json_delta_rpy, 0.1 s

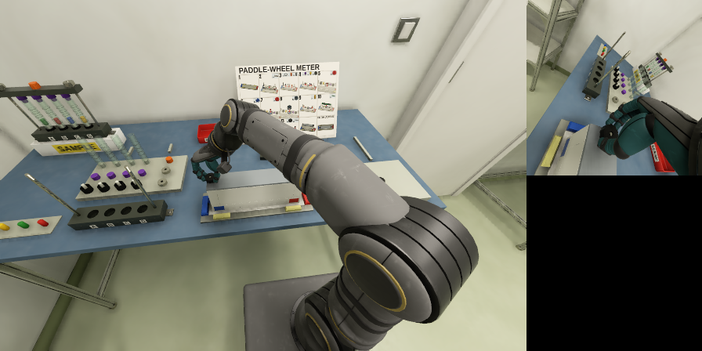R 388 250 141, 0 -2 -100, 43 90 -1, 21, tips 15 22 104, 21 54 105, 5 57 105. Base. Head -7 47. Camera 17 150 529, 68 -8 -73, -12 -99 0

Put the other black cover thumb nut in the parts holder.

{"arm": {"position": {"x": 0.0, "y": -0.4, "z": 0.1}, "rotation": {"roll": -0.1, "pitch": 0.0, "yaw": 11.9}, "grip": 0.08}}
